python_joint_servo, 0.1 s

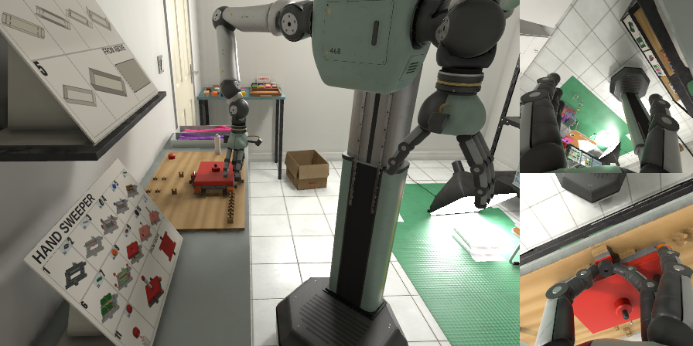R joints -9 95 -57 128 -20 -28 75, 206 -404 868, 10 6 -99, 87 48 12, 18, tips 0 -19 144, 23 80 144, 0 16 146, -23 81 144. L joints -31 133 20 119 -56 23 -125, 455 359 1159, 0 0 -100, 0 -100 0, 126, tips 0 76 145, 23 -74 147, 0 -74 147, -23 -74 147. Torso joints 885. Base. Camera 1032 502 1400, -66 -63 -41, -69 72 0
right.servo_j([-0.162, 1.657, -0.996, 2.227, -0.346, -0.484, 1.303])
right.gripper.move(0.018)
right.move_thumb(0.000, -0.019, 0.144)
right.move_index(0.023, 0.080, 0.144)
right.move_middle(0.000, 0.016, 0.146)
right.move_ring(-0.023, 0.081, 0.144)
left.servo_j([-0.537, 2.321, 0.354, 2.071, -0.983, 0.400, -2.181])
left.gripper.move(0.126)
left.move_thumb(0.000, 0.076, 0.145)
left.move_index(0.023, -0.074, 0.147)
left.move_middle(0.000, -0.074, 0.147)
left.move_ring(-0.023, -0.074, 0.147)
torso.move(0.885)
base.move(0.000, 0.000, 0.000)

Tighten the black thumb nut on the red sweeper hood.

right.servo_j([-0.162, 1.659, -0.992, 2.224, -0.354, -0.471, 1.238])
right.move_thumb(0.000, -0.020, 0.144)
right.move_index(0.023, 0.082, 0.143)
right.move_middle(0.000, 0.017, 0.146)
right.move_ring(-0.023, 0.084, 0.142)
